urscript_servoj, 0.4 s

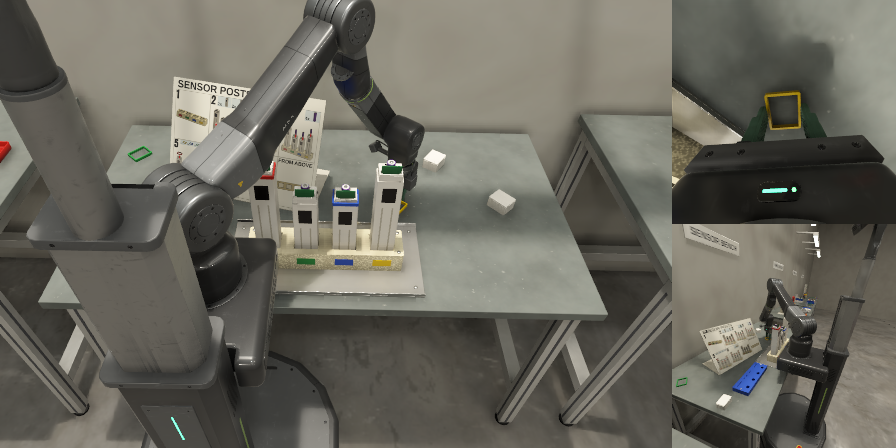R joints 41 70 73 0 38 87, 449 -417 15, 0 1 -100, 79 -61 -1, 46. Torso joints 499. Base. Camera -521 -247 926, 70 -1 -72, 1 -100 2
servoj([0.7069, 1.2174, 1.2669, 0.0054, 0.6631, 1.5154])
rq_move(149)
set_torso([0.499])
set_base([0.000, 0.000, 0.0000])

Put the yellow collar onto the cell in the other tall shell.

servoj([0.7158, 1.0528, 1.3709, -0.0246, 0.7375, 1.4549])
rq_move(172)
